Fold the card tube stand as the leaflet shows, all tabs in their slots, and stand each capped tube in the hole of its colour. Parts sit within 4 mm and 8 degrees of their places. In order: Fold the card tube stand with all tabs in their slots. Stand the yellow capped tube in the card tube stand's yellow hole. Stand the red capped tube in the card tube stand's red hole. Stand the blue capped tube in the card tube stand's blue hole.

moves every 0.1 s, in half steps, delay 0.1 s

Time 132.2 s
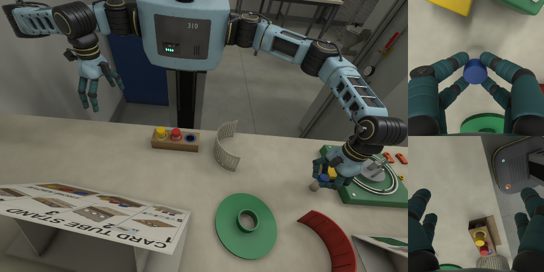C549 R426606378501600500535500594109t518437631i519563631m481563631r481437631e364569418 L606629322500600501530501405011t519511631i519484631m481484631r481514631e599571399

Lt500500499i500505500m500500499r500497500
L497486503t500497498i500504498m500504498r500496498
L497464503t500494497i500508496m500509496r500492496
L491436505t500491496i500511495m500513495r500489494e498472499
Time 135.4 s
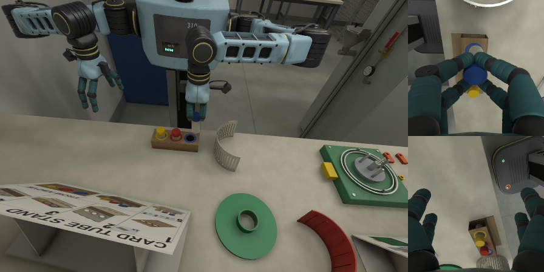C549 R426606378501600500535499594109t518437631i519563631m481563631r481437631e364569418 L501609360501600502497502400000t519505630i519490630m481488630r481509630e574557381

L489534507
hold
hold
hold
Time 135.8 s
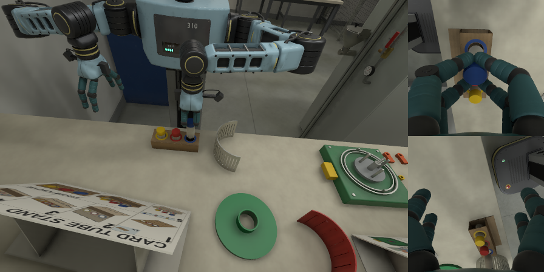C549 R426606378501600500535499594109t518437631i519563631m481563631r481437631e364569418 L498615361501600501497501400000t519505630i519490630m481488630r481509630e572560379

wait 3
L504498501
L504500501
hold
hold
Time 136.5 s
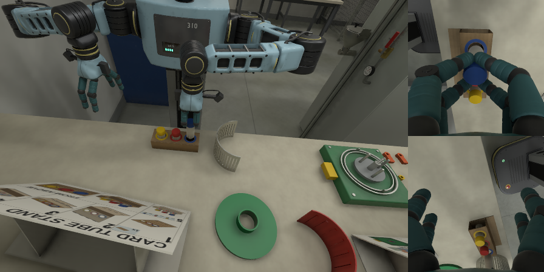C549 R426606378501600500535499594109t518437631i519563631m481563631r481437631e364569418 L498616361501600501497501400000t519505630i519490630m481488630r481509630e572560379

hold
L502504501
L500508503
L502510501
L502510501
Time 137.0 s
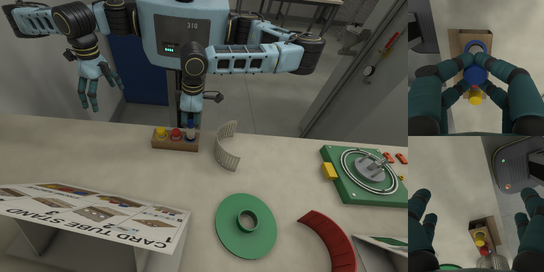C549 R426606378501600500535499594109t518437631i519563631m481563631r481437631e364569418 L498617361501600501497501400000t519505630i519490630m481488630r481509630e572560379

hold
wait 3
L500500503
L500502503
L500508503
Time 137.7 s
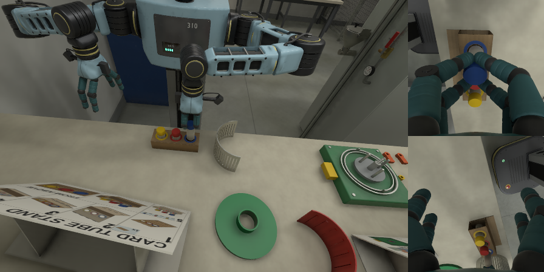C549 R426606378501600500535499594109t518437631i519563631m481563631r481437631e364569418 L498618361501600501497501400000t519505630i519490630m481488630r481509630e572561379

L500516503
L500526503
L502534501
L502542501
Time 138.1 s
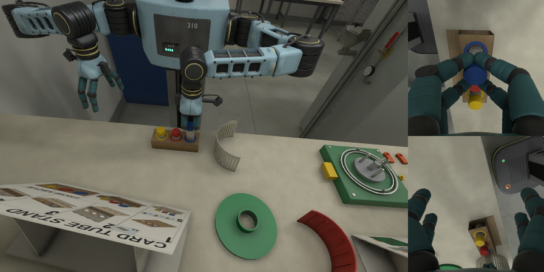C549 R426606378501600500535499594109t518437631i519563631m481563631r481437631e364569418 L498620361501600501497501400000t519505630i519490630m481488630r481509630e572562379

L502544501
L502538501
L503528503
L503518503
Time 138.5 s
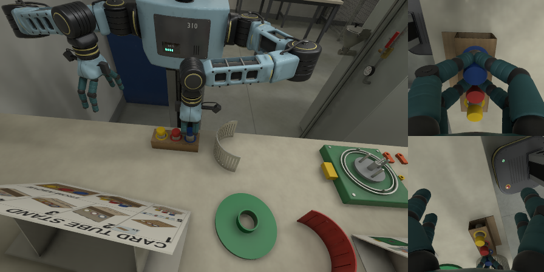C549 R426606378501600500535499594109t518437631i519563631m481563631r481437631e364569418 L498627361501600501497501400000t519505630i519490630m481488630r481509630e571565379

L503508503
hold
hold
R502500501 Lt499501501i500503499m500504499r500495499
Lt499524506i500480505m500482505r500519505
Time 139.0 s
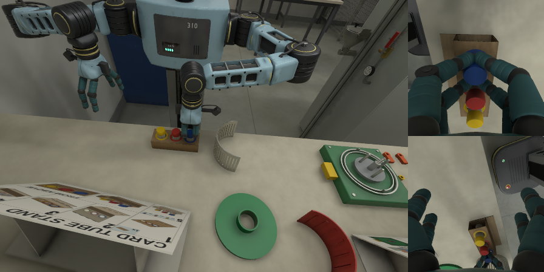C549 R426606378501600500535500594109t518437631i519563631m481563631r481437631e364569418 L498629361501600501497501400000t519505630i519490630m481488630r481509630e572566379

Lt499547506i500453504m500460504r500546504
Lt499555501i500445500m500451501r500554500
Lt500542495m500458497r500544496
Li500477495
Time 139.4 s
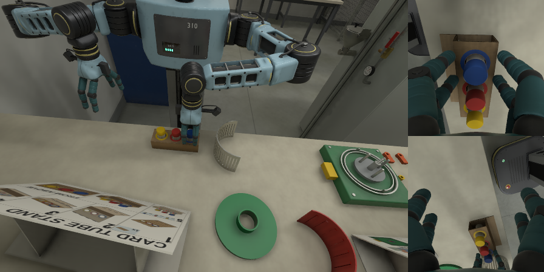C549 R426606378501600500535499594109t518437631i519563631m481563631r481437631e364569418 L498629361501600501497501400072t519544637i519457636m481459636r481542636e572566379

hold
hold
Lt500501500
L502496501
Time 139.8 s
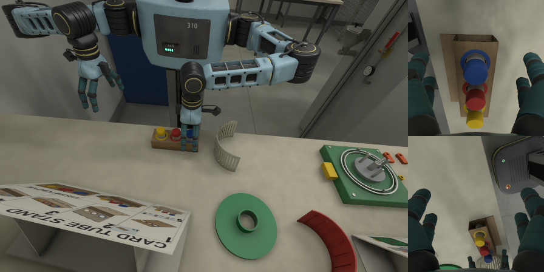C549 R426606378501600500535499594109t518437631i519563631m481563631r481437631e364569418 L498629361501600501497501400112t519566631i519434631m481435631r481566631e572566379

L500484500
L499466502
L502442504500498500500
L506418508500494500500
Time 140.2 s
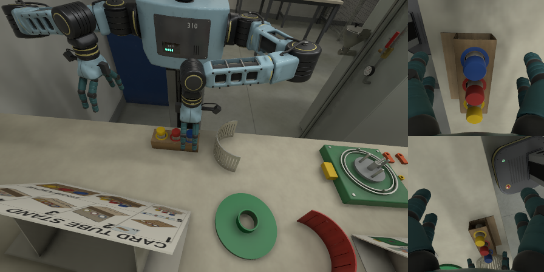C549 R426606378501600500535499594109t518437631i519563631m481563631r481437631e364569418 L498626361500600501497501400112t519566631i519434631m481434631r481566631e572565379

L515404520500488500500
L525400539500482500500e526452522
L532412555502474501500
L534428565502468501500
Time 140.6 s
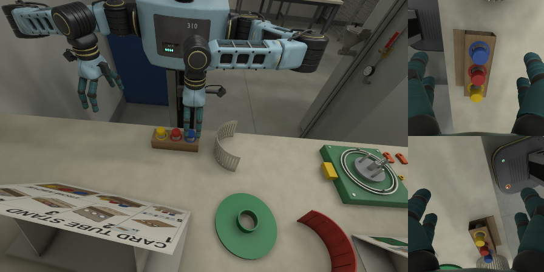C549 R426606378501600500535499594109t518437631i519563631m481563631r481437631e364570418 L500614363500600501502501400112t519566631i519434631m481434631r481566631e574559381

L535446571503466500500
L535460574501464498500
L534470575501462498500
L531476575501460498500
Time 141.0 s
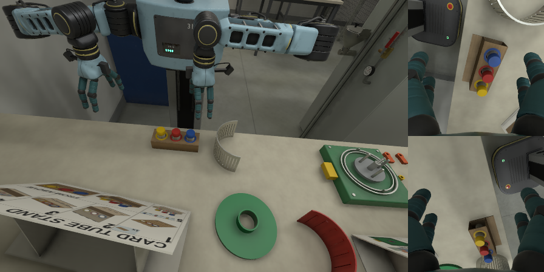C549 R426606378501600500535499594109t518437631i519563631m481563631r481437631e364570418 L506603375499600500522501402112t519566631i519434631m481434631r481566631e580554385

L529484568503464500500
L527492559503470500500
L521498541503480500500
L512500526503488500500
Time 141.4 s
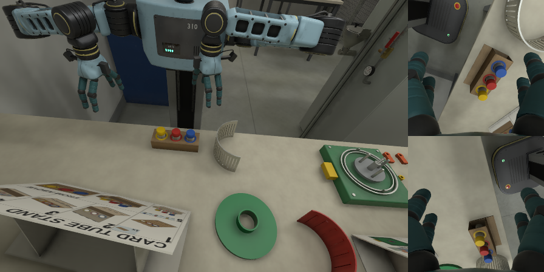C549 R426606378501600500535499594109t518437631i519563631m481563631r481437631e364570418 L510600386499600500540501409112t519566631i519434631m481434631r481566631e585552390

hold
hold
hold
hold
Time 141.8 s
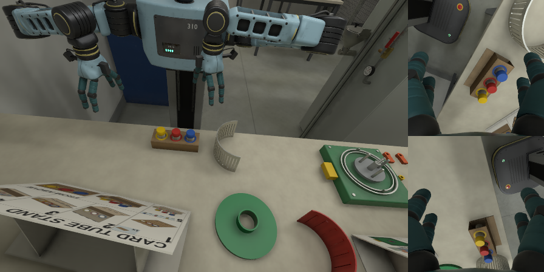C549 R426606378501600500535499594109t518437631i519563631m481563631r481437631e364570418 L511600387499600501544501410112t519566631i519434631m481434631r481566631e587551391

hold
hold
hold
hold
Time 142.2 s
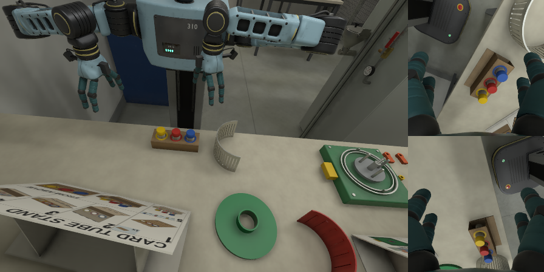C549 R426606378501600500535499594109t518437631i519563631m481563631r481437631e364570418 L511600388499600501544502410112t519566631i519434631m481434631r481566631e587551391

hold
hold
hold
hold
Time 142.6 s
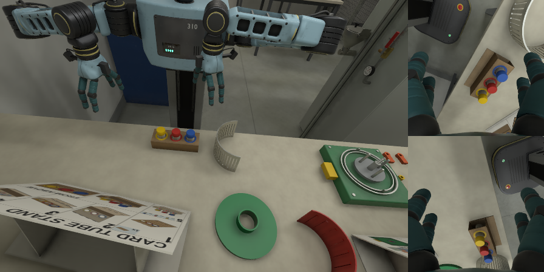C549 R426606378501600500535499594109t518437631i519563631m481563631r481437631e364570418 L511600388499600501544502410112t519566631i519434631m481434631r481566631e587551391

done
